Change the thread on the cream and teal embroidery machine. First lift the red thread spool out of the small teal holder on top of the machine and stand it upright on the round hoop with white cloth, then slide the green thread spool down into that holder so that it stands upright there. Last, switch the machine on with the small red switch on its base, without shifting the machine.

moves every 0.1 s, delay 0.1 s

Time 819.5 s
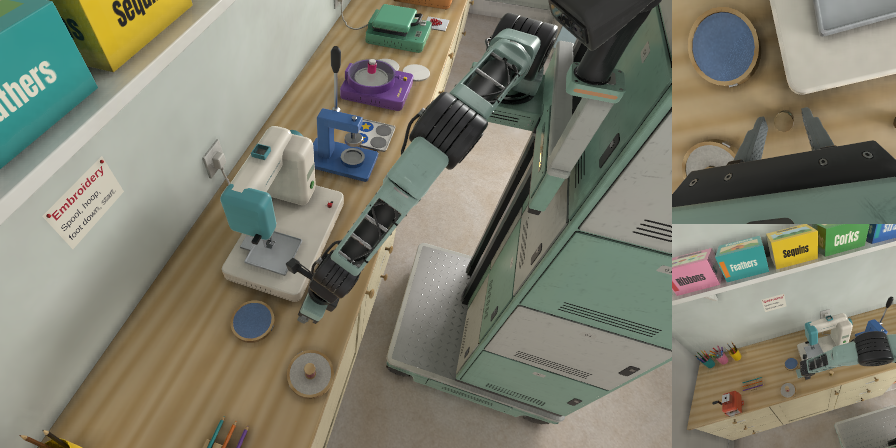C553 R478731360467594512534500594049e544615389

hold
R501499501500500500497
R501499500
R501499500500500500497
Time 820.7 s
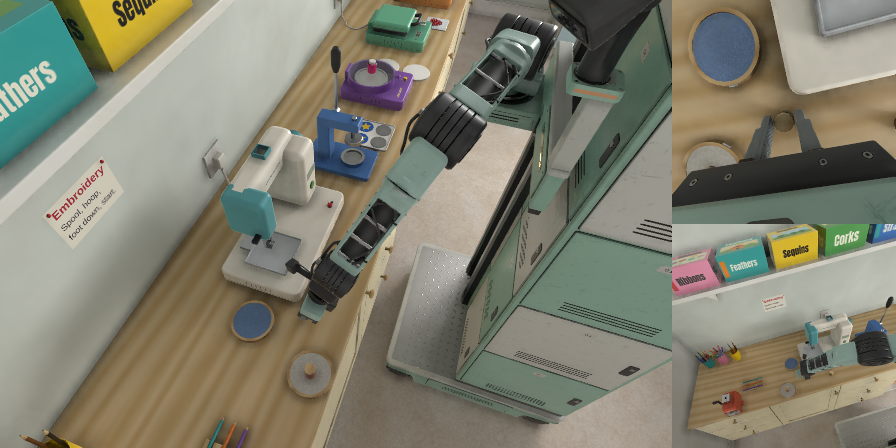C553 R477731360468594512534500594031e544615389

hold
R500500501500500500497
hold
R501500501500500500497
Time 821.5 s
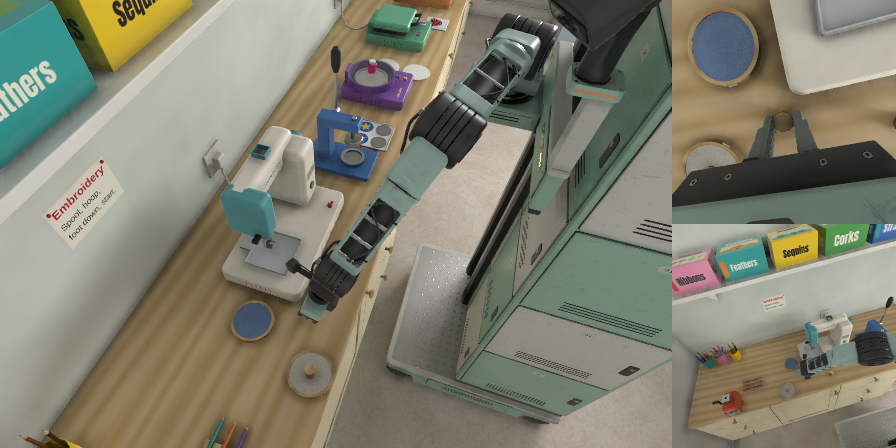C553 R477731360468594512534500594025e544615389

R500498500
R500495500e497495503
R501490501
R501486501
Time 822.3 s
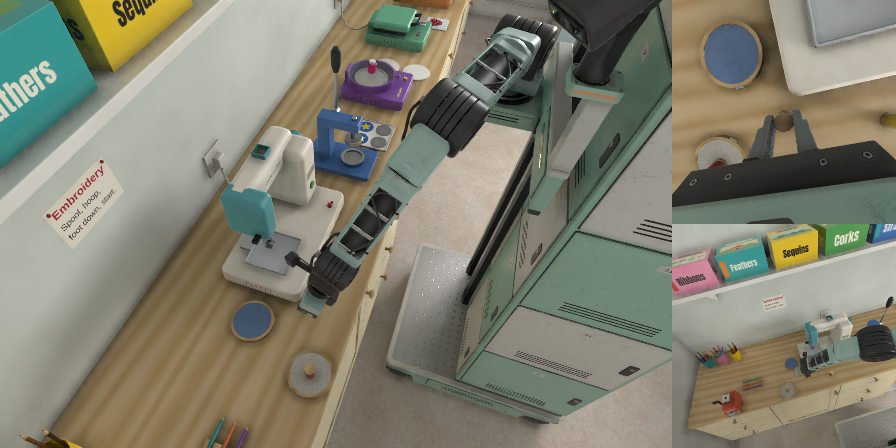C553 R478723361468594511534500594025e544605390

R503467506
R503464508
R503463510
R503461513
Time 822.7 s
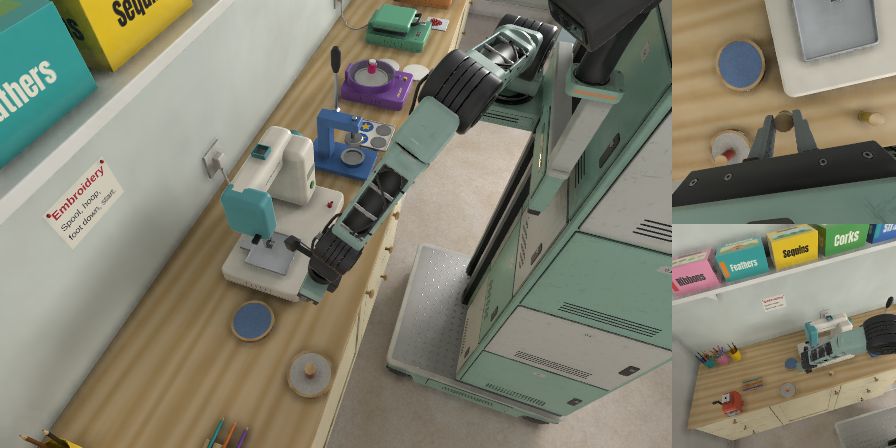C553 R479709364467594511534500594025e547592393

R504460516
R505459519
R507458522
R507457525
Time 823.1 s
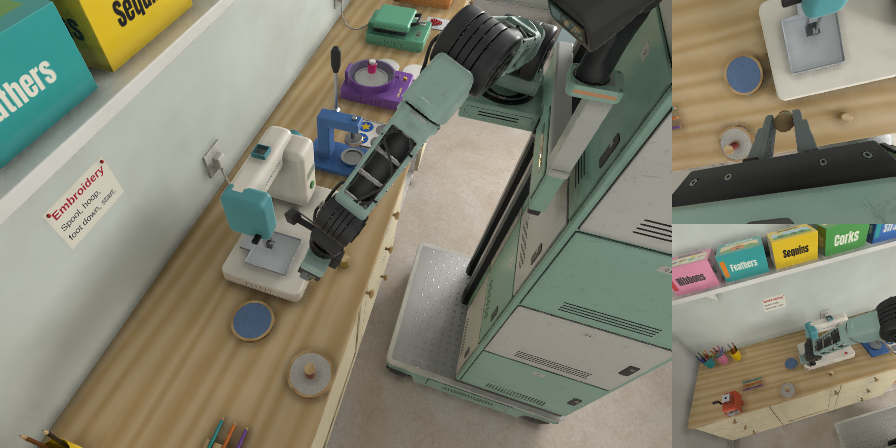C553 R480693370467594511534501594025e550576398

R507458528
R506460530
R505461533
R504463535
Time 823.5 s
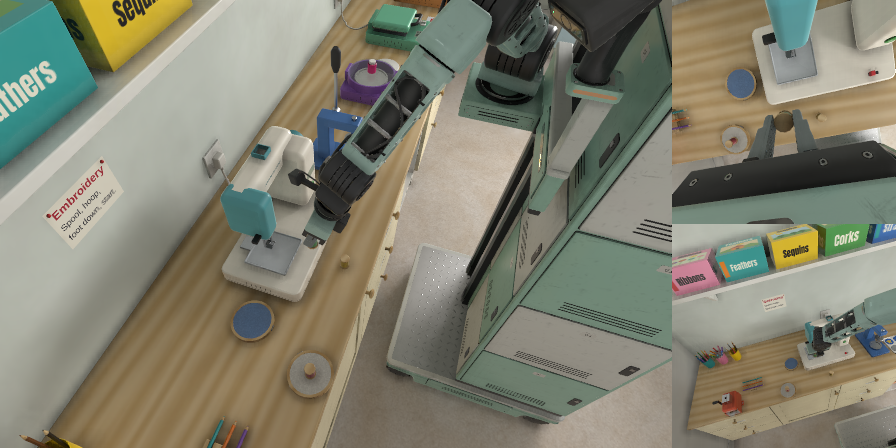C553 R483677382467594511534501594025e555561408

R502465539
R500469540
R497471543
R495474543
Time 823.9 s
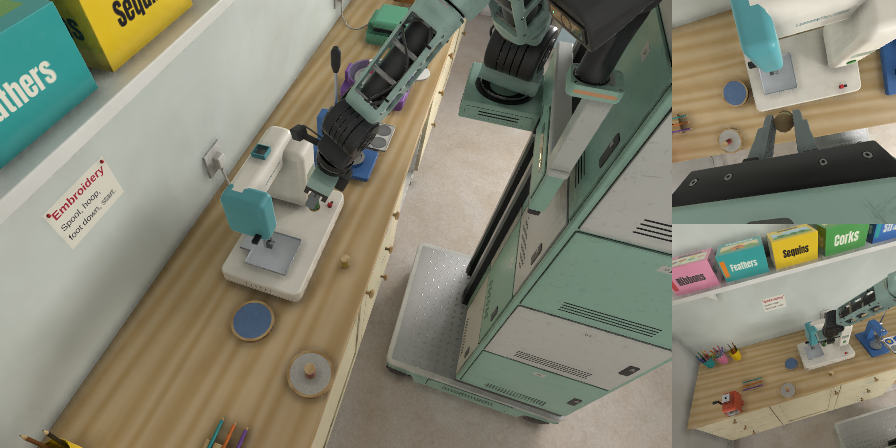C553 R483663397467594511534501594025e558549421

R491478543
R486481542
R480485539
R475488535
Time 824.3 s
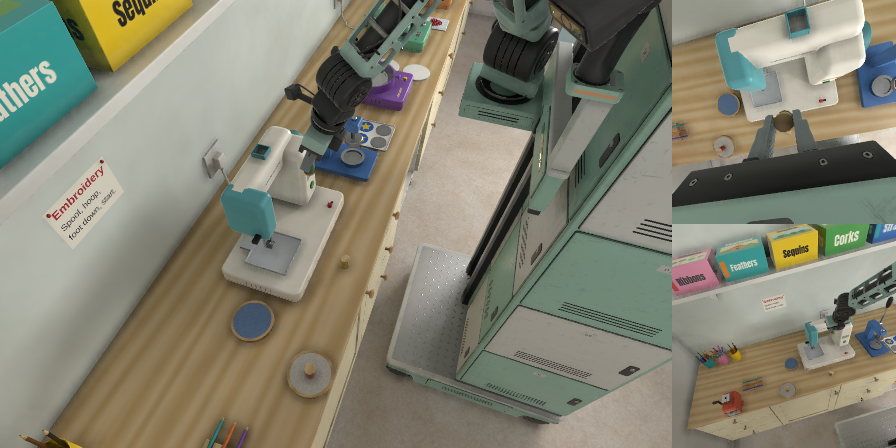C553 R479655415468594511534500594025e557543432

R470493530
R468497525
R469500522
R470501518
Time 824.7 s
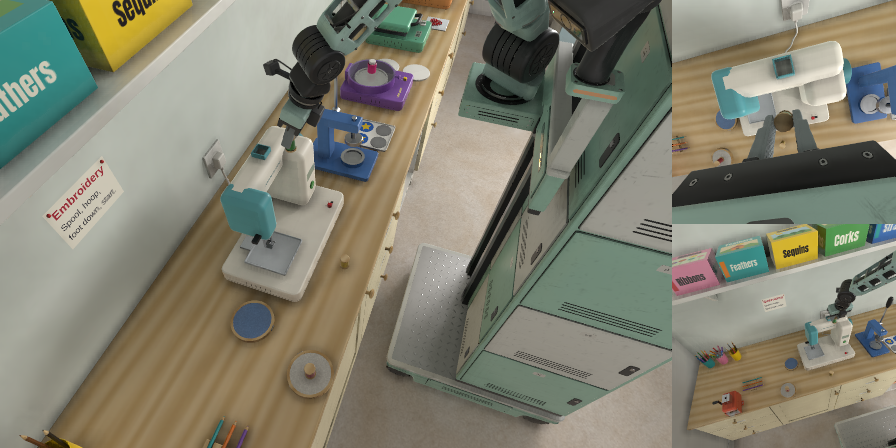C553 R467653427468594511534500594025e549545438

R471503515
R473506512
R477509510
R482510507
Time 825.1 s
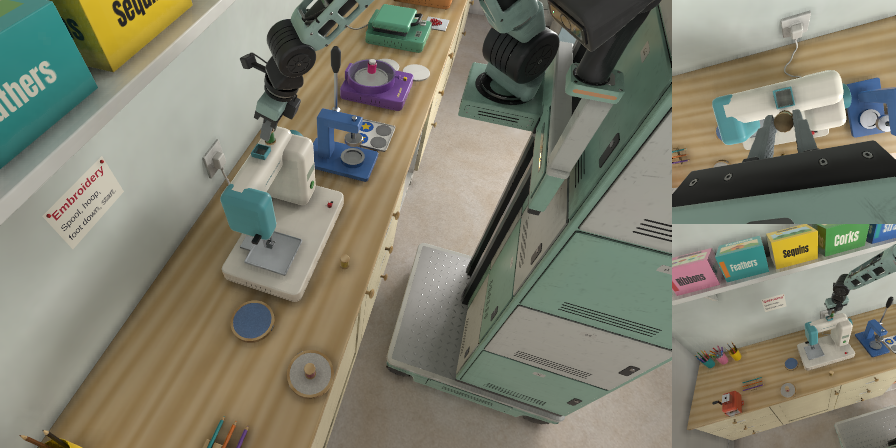C553 R455654433468594511534500594025e541551440

R488512505
R494512503
R497509501
R499505500
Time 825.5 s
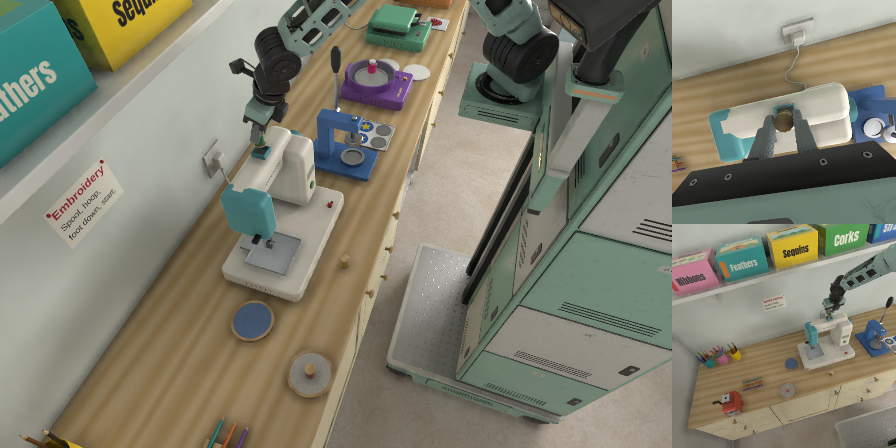C553 R450660435468594512534500594025e537554440

R500502499
hold
hold
hold
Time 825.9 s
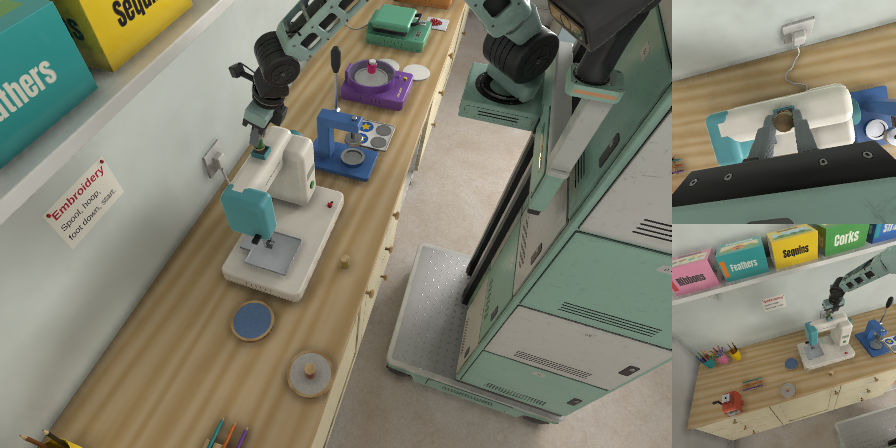C553 R450661435468594511534500594025e536555440

hold
hold
R502499499
hold
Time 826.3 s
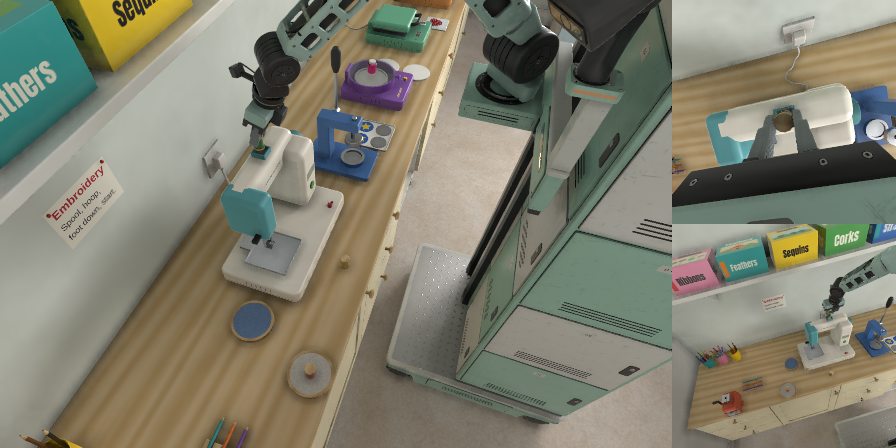C553 R450661435468594511534500594025e536555440

hold
hold
hold
R501500499
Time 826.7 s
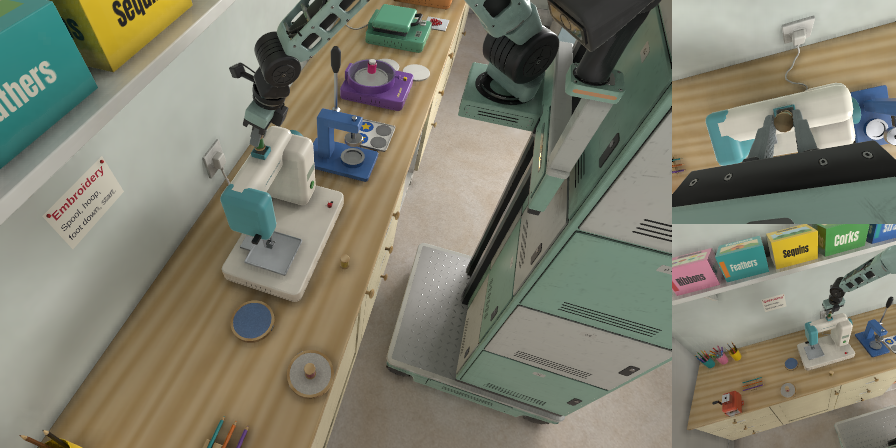C553 R450661435468594511534500594025e536555440

R502502499
R502504500
R502505500
R501505500
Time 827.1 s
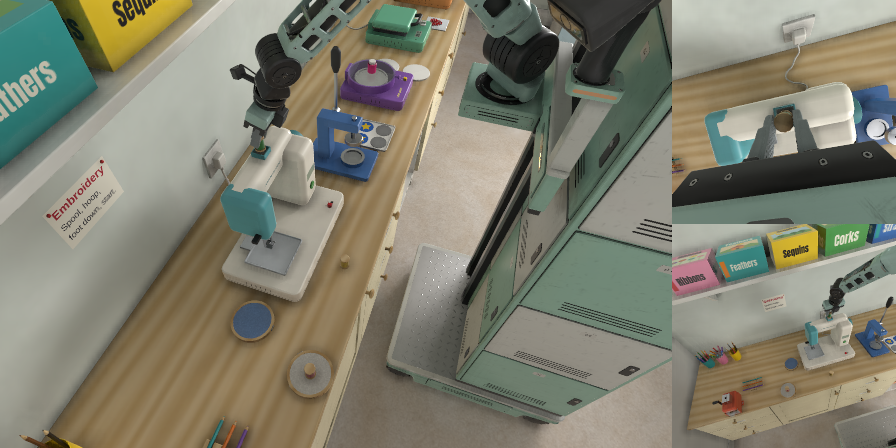C553 R450662435468594511534500594025e536555440

R501506500
R500506500
R500505500
R501504499
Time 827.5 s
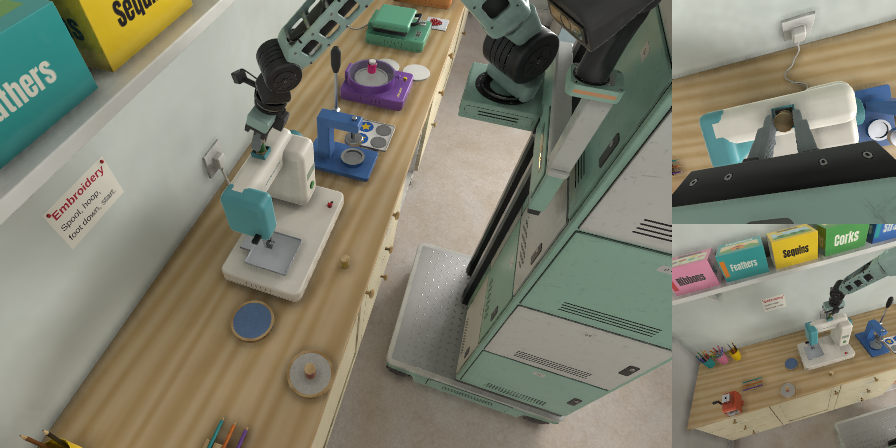C553 R450665435468594512534500594025e535557439

R502503499
hold
R501500500
hold
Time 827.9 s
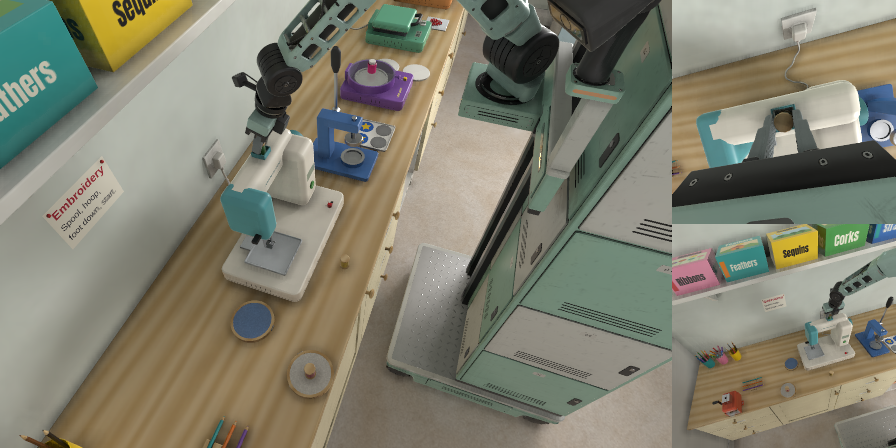C553 R450666435468594511534500594025e535557439

hold
R501499500500500500525
hold
hold
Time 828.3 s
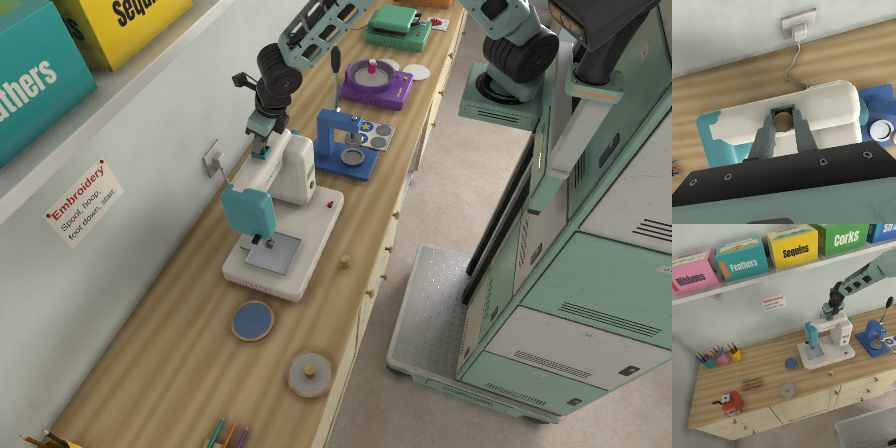C553 R450666435468594511534500594025e534557439

hold
hold
hold
hold
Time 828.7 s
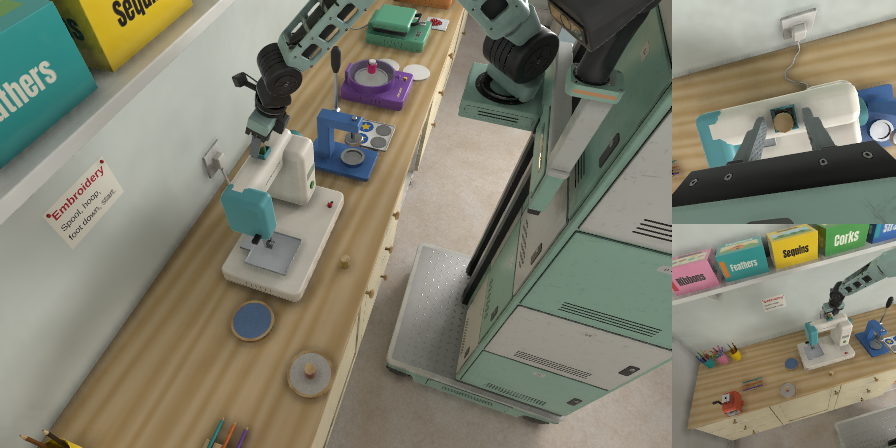C553 R450666435468594511534500594050e534557439

hold
R501497499
R502494499
R505490499
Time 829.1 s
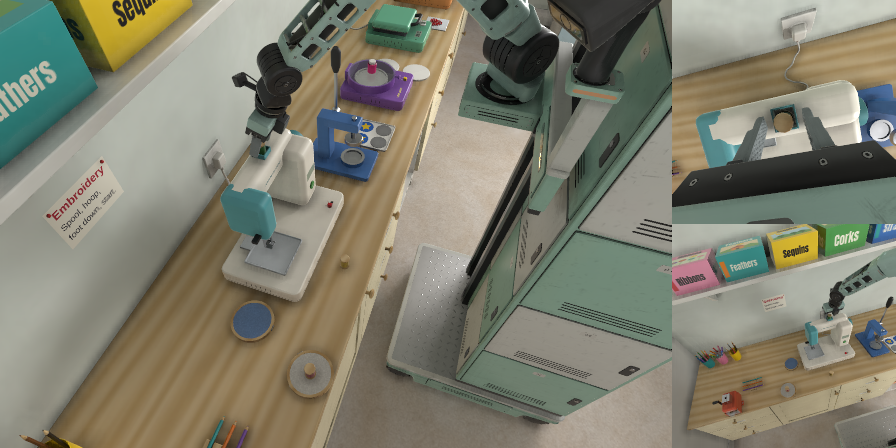C553 R450666435468594511534500594050e535557439

R509487498
R512483496
R516481495
R521480494
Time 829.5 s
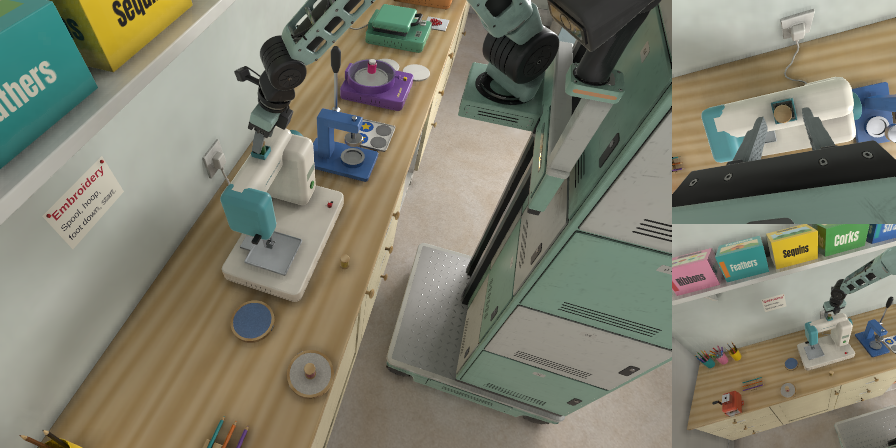C553 R454660434468594511534500594050e540552439

R527483493
R533486492
R537490491500500500503
R540496490
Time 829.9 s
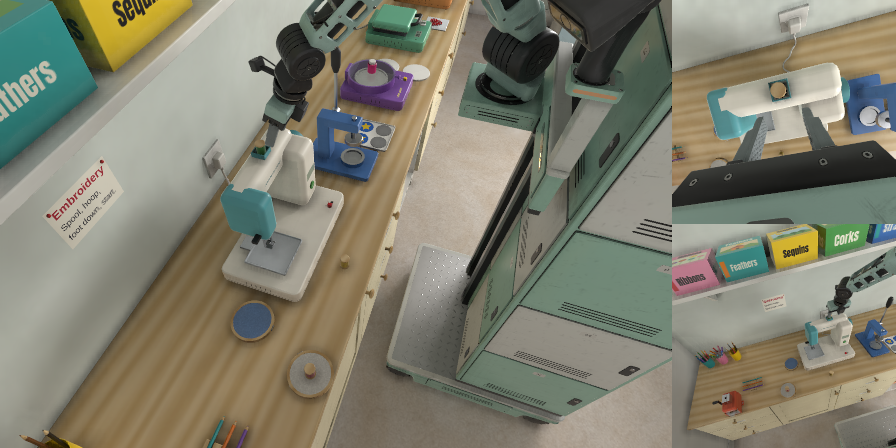C553 R465654431467594511534500594050e550545439

R542504491500500500497
R542515492500500499500
R540524494500500498500
R533533497500500497497
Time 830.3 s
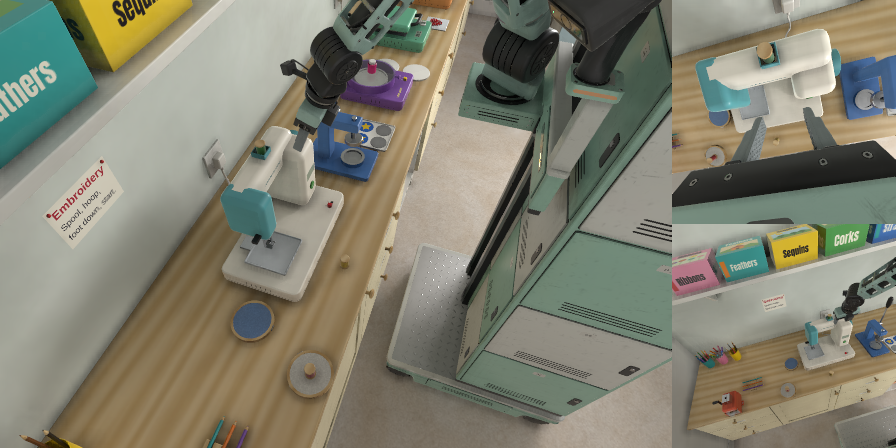C553 R481657427468594511534500594052e558541436

R526539499499500496497
R519545501498500496500
R513546502498500496500
R510547503499500495497
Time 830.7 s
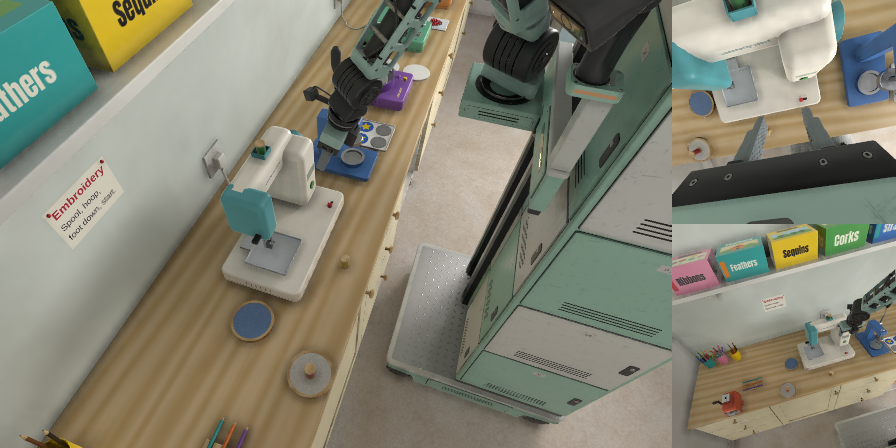C553 R491674427472596509534500594044e551548430

R506546503499500495497
R503545503498500496497
R500543504498500497497
R499541504499500498497
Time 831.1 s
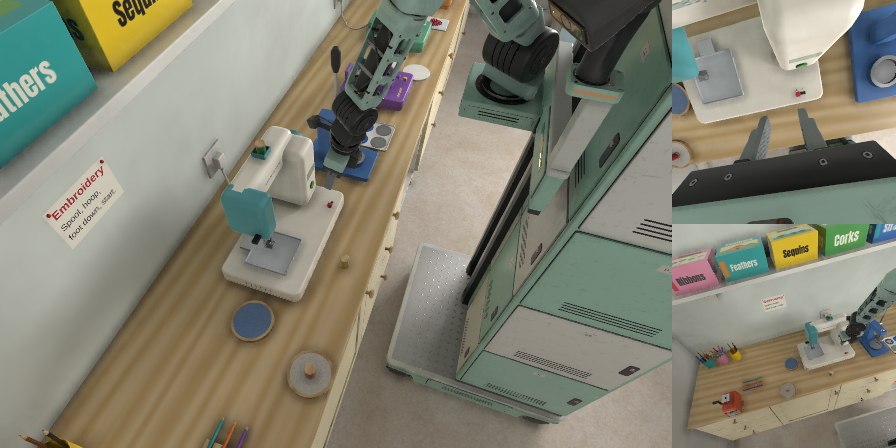C553 R493693428479597508534500594038e538559428

R498540504500500499497
R497537503500500500497
R496532502500500500497
R496527501499500500497
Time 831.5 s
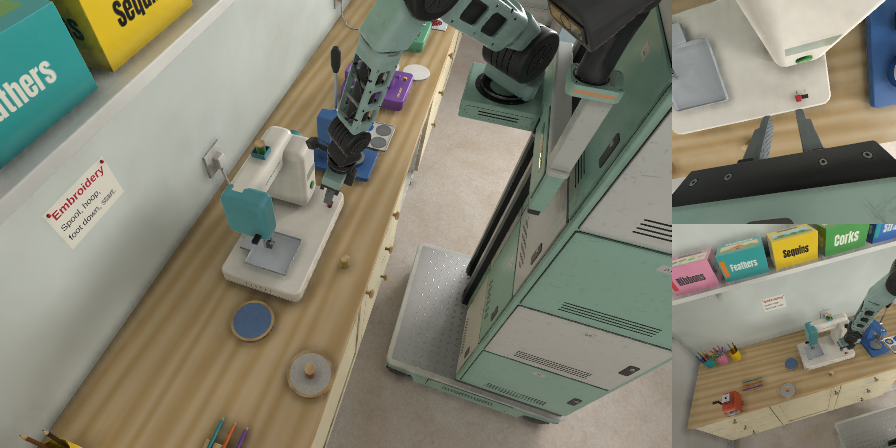C553 R492709430480598507534500594032e529572425

R497525502500500500497
R497520502500500500497
R498516501500499500497
R498510500500500500497
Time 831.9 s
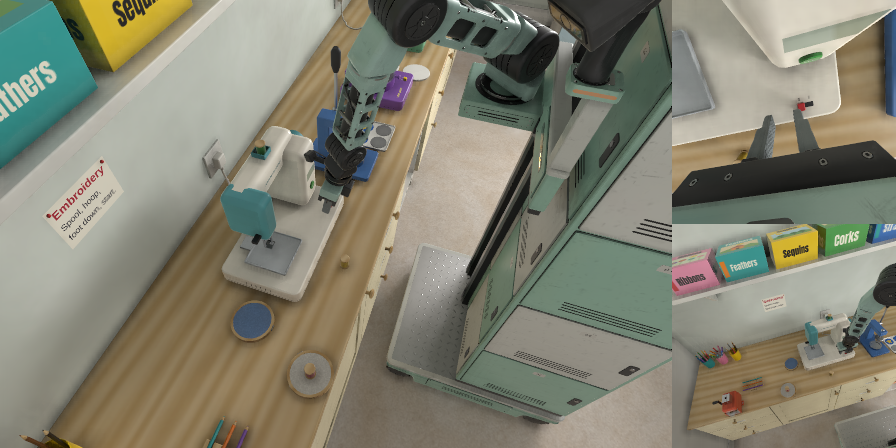C553 R490719431481598507534500594026e524580424

R499507500500500500497
R500503499500500501497
R500500500500500501497
R501499499500500500497
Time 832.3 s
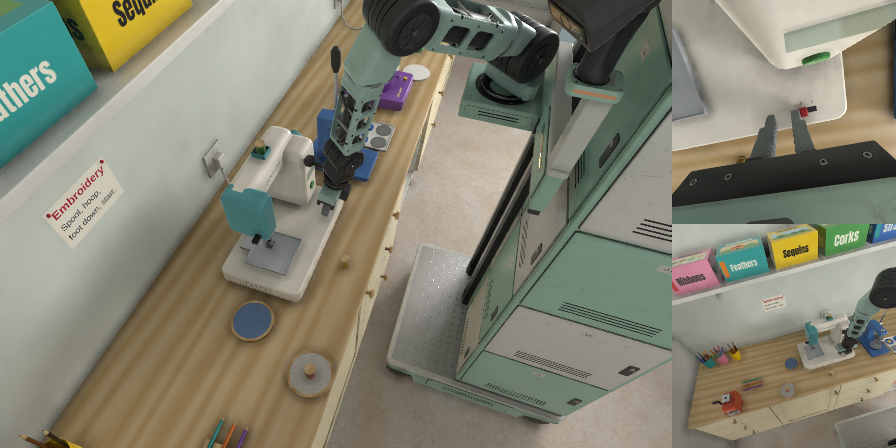C553 R489722431480598507534500594020e524582423

R500499500500500500497
R501499500500500500497
R501499500500500500497
R501499500500500500497
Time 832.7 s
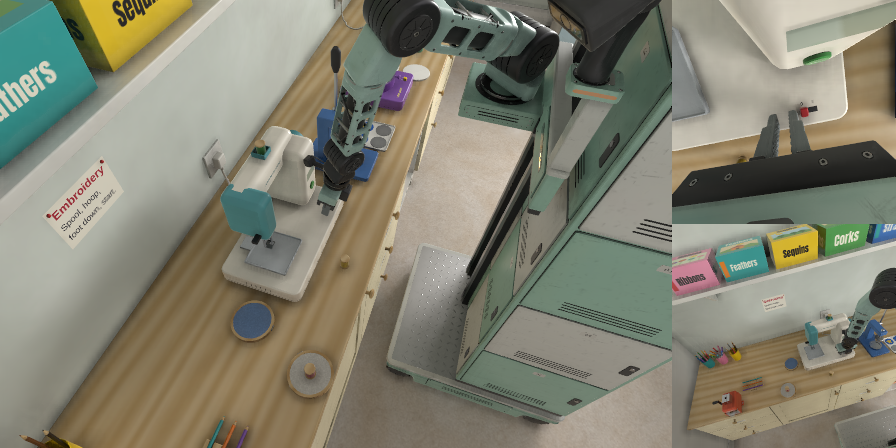C553 R489722431480598507534500594014e524582423

R500499500500500500497
R501499500500500500497
hold
R501499499500500500497
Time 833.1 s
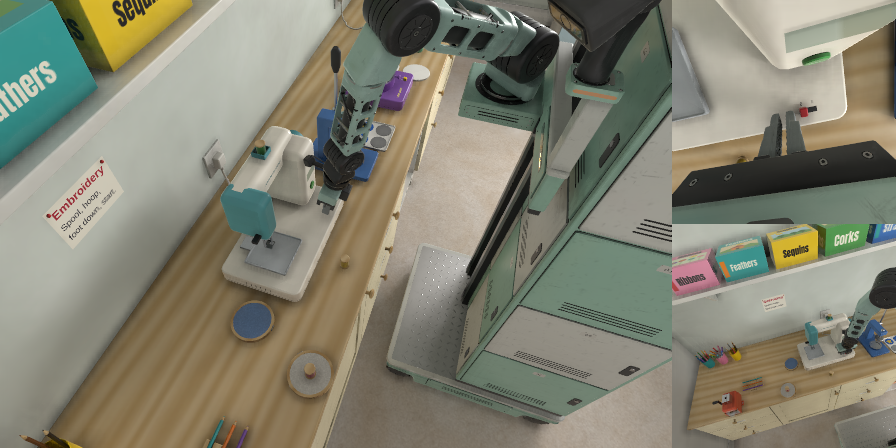C553 R489722431480598507534500594008e524582424

hold
hold
R500500500
R500501501
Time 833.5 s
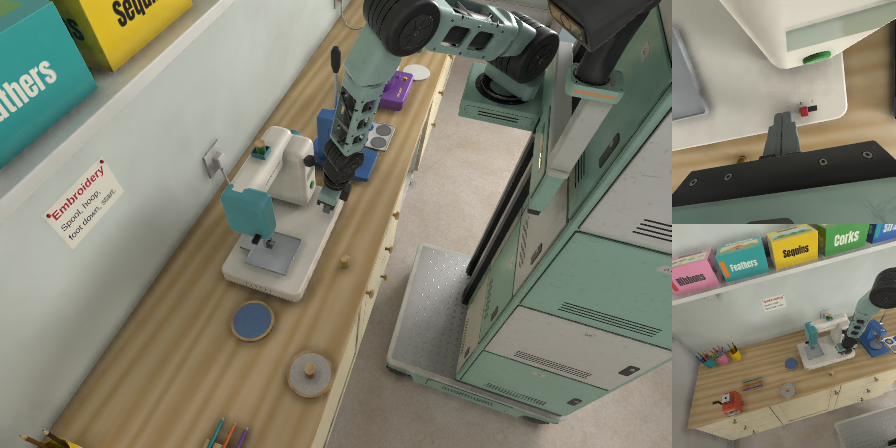C553 R489721431480598507534500594000e524582424

R501503501
R501504500
R501504500
R500504500
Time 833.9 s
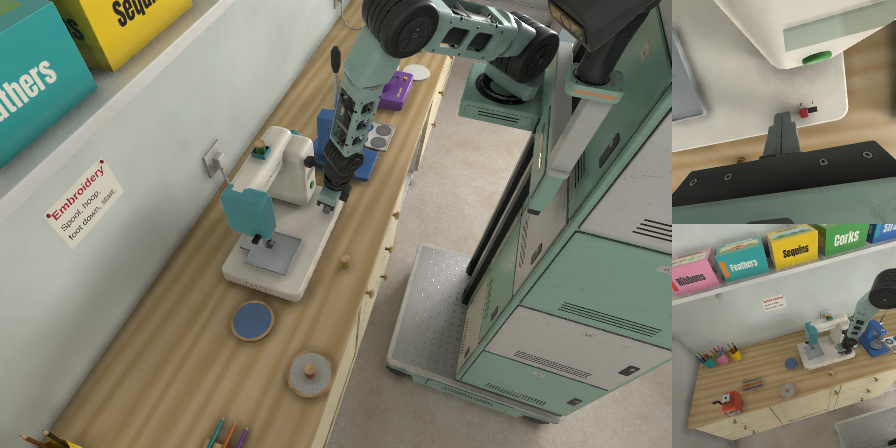C553 R489723431480598507534500594000e523583423

R501503501
R501502500
hold
hold
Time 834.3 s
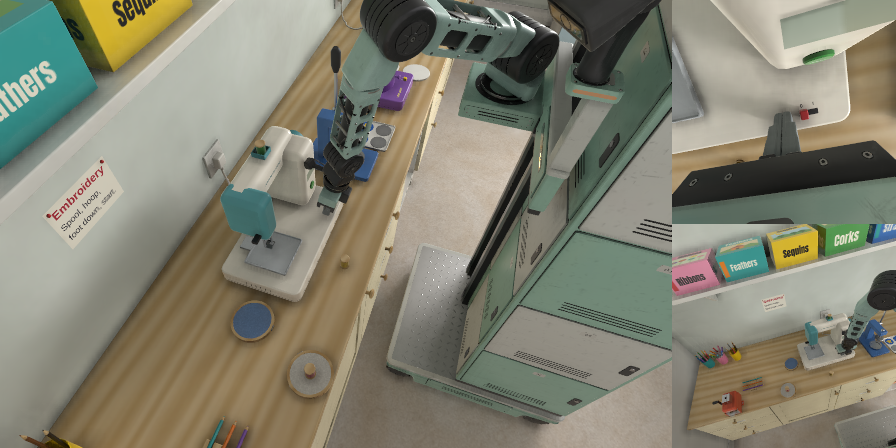C553 R489724431481598507534500594000e522585423

hold
hold
R501499501
R501500503
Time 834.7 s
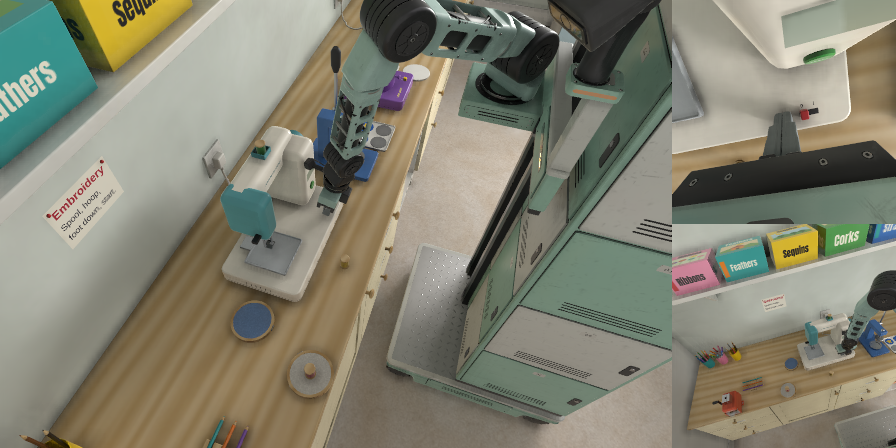C553 R489724431480598507534500594000e522584423

R502500504
R503500504
R503499504
R502499505
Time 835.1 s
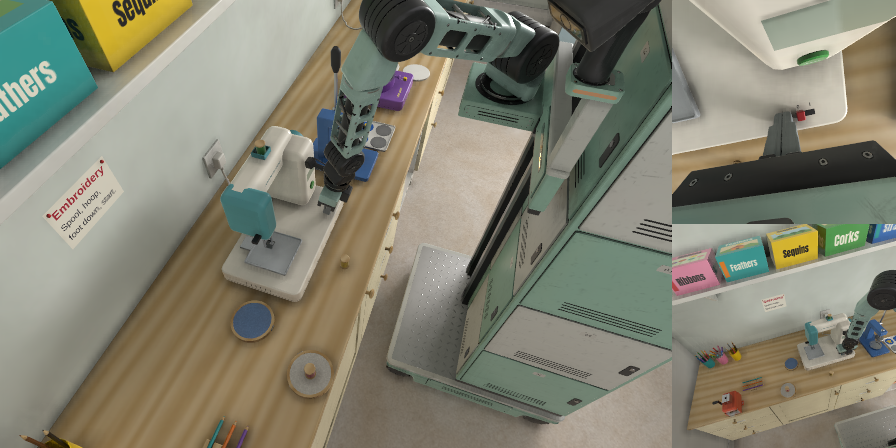C553 R490725433481598507534500594000e522584424

R502499506
R502499505
R503499505
R503499506
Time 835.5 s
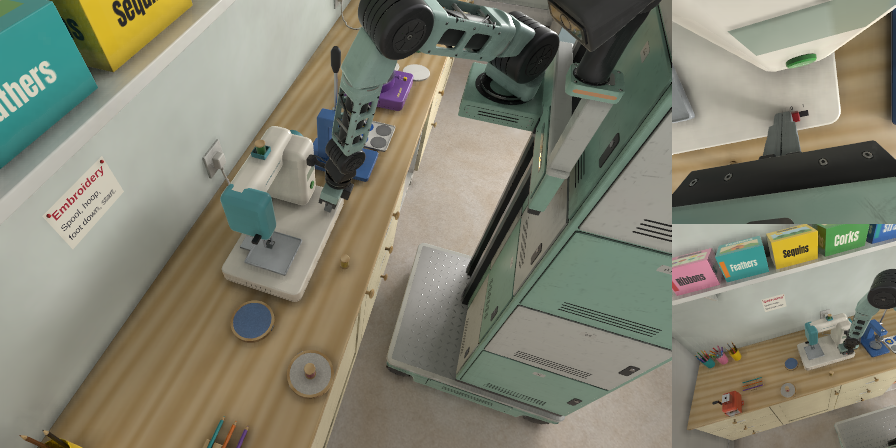C553 R491724435480598507534500594000e521584425

R503499506
R502499505
R502500503
R501500502
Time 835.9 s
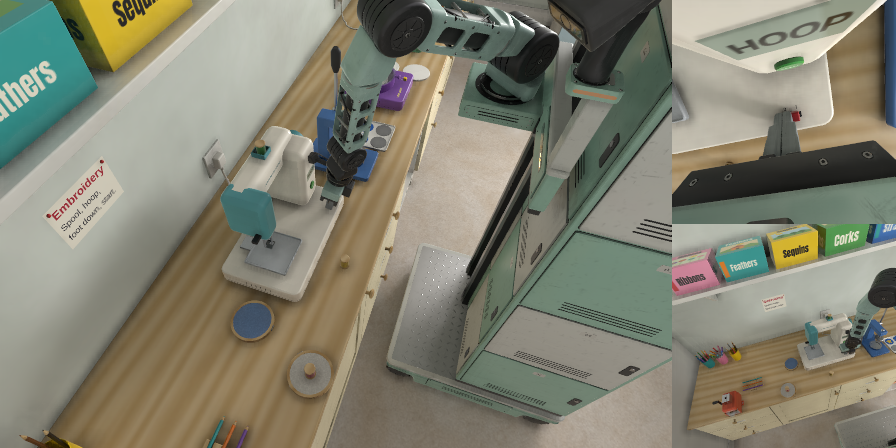C553 R491724437480598507534500594000e521584427

R501500501
R501499501
hold
hold
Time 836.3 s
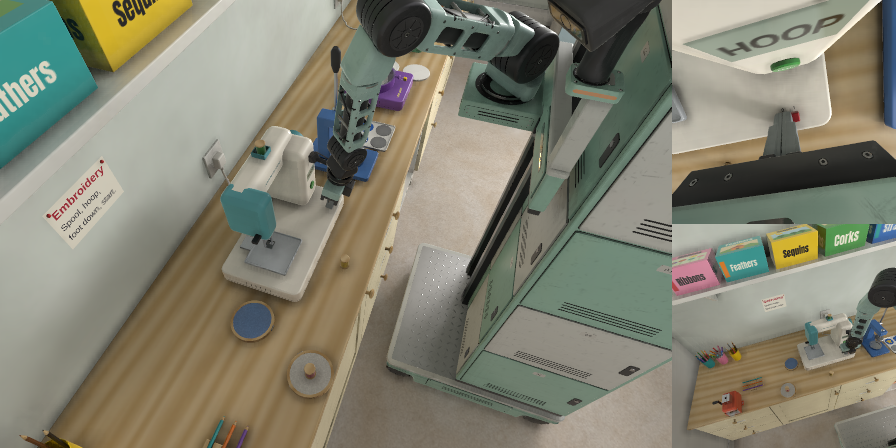C553 R492725437480598507534500594000e521584427

R501496499
R500493497
R500486494
R501481492
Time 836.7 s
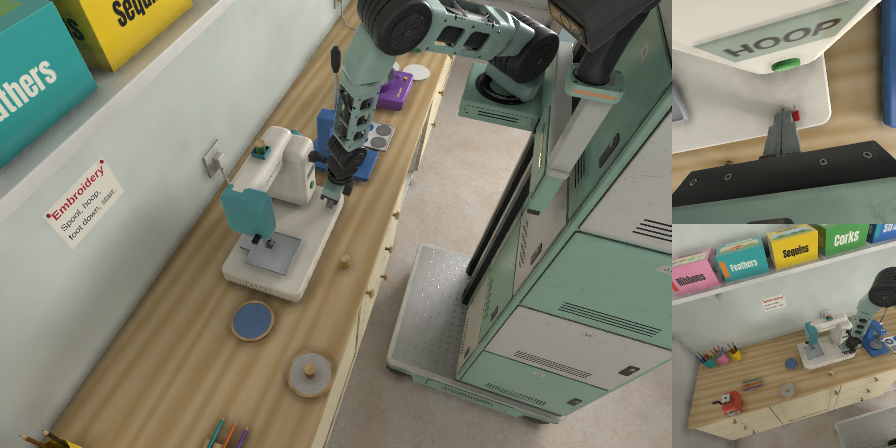C553 R491723437481598507534500594000e522582427

R503475491
R505472491500500500517
R507468489
R510466487500500500540
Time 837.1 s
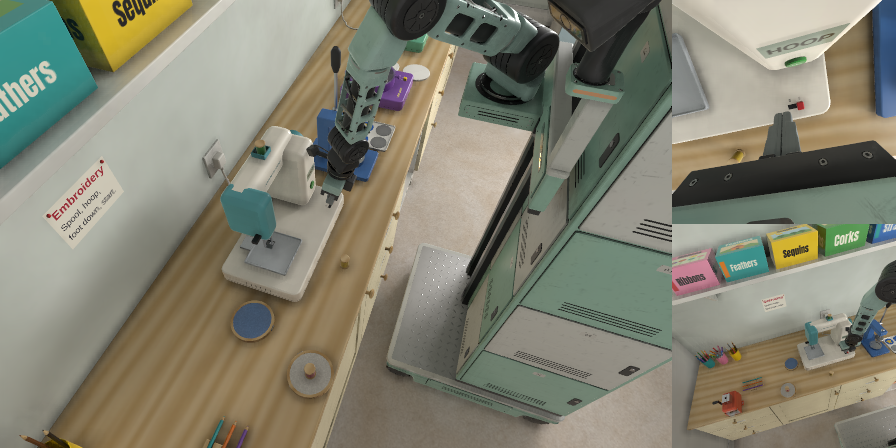C553 R492713433480598507534500594000e528572426

R512463486500500500540
R513463486500500500540
R514462486500500500538
R515464486500500500540
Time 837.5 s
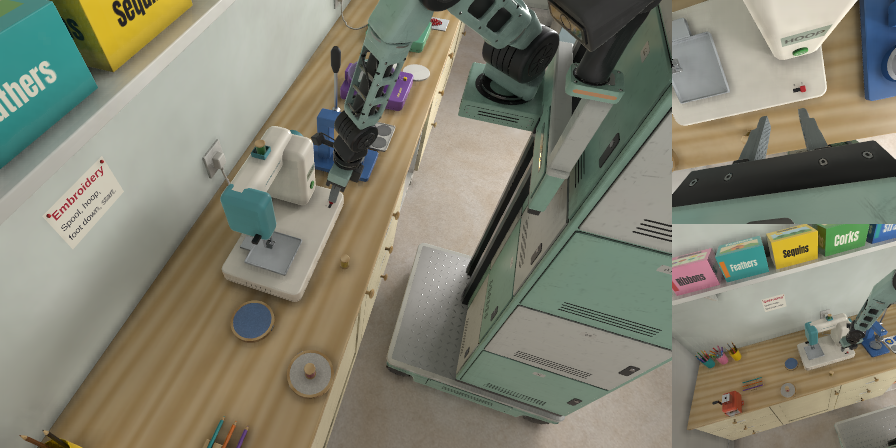C553 R497698427480598507533500594055e540559426

R515465485500500500522e528473504
R514467485500500500529
R514469487
R514473488
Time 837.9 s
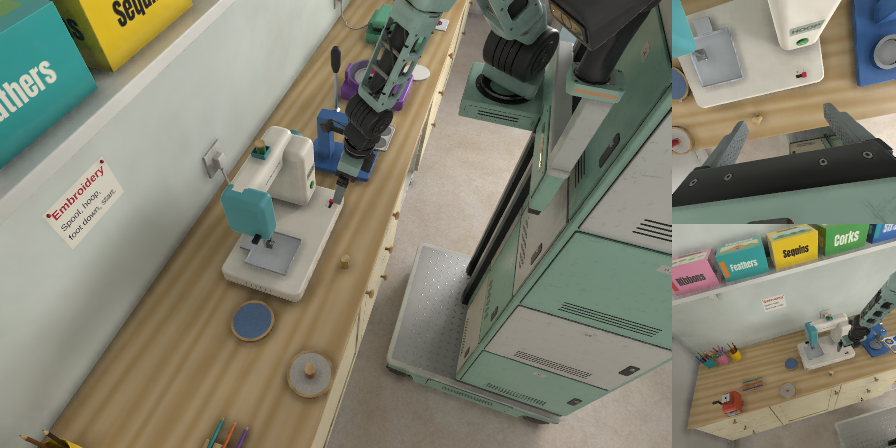C553 R503684421480598506533501594109e551549427

R513476489
R511481491
R508487494
R505491496
